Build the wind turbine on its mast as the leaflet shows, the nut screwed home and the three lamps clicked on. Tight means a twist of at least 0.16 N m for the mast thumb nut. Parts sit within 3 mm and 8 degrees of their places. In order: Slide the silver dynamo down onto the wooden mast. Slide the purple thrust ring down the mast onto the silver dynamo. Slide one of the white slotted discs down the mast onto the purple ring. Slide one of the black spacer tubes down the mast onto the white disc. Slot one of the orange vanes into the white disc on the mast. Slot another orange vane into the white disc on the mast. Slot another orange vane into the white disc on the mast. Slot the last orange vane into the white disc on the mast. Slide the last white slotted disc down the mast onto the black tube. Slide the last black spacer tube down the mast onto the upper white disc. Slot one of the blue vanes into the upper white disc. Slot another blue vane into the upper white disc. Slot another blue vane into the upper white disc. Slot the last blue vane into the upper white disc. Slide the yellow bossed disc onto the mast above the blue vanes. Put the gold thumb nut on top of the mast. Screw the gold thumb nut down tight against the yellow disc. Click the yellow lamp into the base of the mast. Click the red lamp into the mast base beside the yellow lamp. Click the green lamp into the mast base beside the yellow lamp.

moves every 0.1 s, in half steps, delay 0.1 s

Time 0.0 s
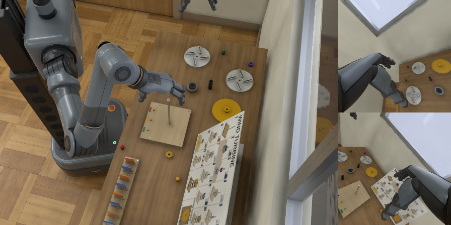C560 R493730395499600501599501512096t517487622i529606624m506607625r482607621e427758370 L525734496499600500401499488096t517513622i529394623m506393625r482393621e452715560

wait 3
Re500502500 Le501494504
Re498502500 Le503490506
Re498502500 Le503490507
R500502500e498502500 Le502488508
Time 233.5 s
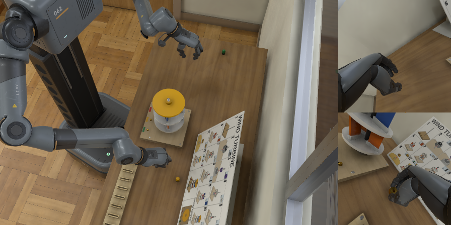C560 R486825379502600502598498519017t517529624i525563625m506563625r487542557e380741373 L519795490502600501401502513030t517477624i526430625m506430624r487460567e457761573

Re482550532
R500500498
hold
hold
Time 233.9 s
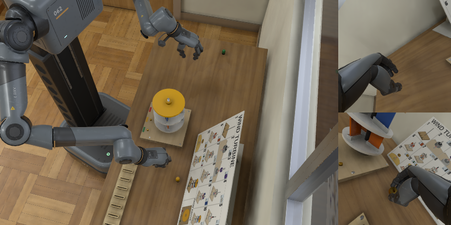C560 R486825379502600501598498518017t517529624i525563625m506563625r487542557e378748377 L519795490502600501401502513030t517477624i526430625m506430624r487460567e457761573

hold
R500482508500488500500
R501460514500474500500
R503434518500460500500
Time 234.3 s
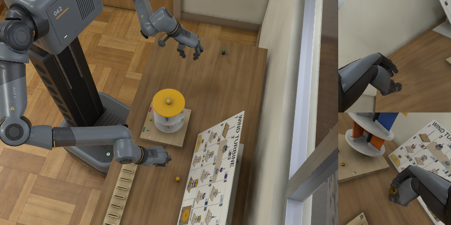C560 R486821380502600501596498527017t517529624i525563625m506563625r487542557e378744375 L519795490502600501401502513030t517477624i526430625m506430624r487460567e457761573

R505416524500448500500
R510400529500438500500
R511392535502432500500
R513386534502428502500
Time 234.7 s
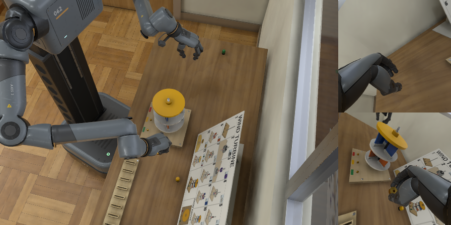C560 R488801386502600502576497565017t517529624i525563625m506563625r487542557e384734369 L519795490502600501401502513030t517477624i526430625m506430624r487460567e457761573

R513386534500428502500
R511390537500428502500
R510396541500428502500
R515412554502426502500
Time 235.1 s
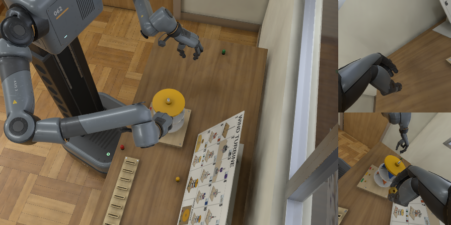C560 R490778394501600502532498595017t517529624i525563625m506563625r487542557e397727369 L519795490502600501401502513030t517477624i526430625m506430624r487460567e457761573

R520434570502428502500
R524460591500428500500
R527482605498432500500
R523494599498448502500
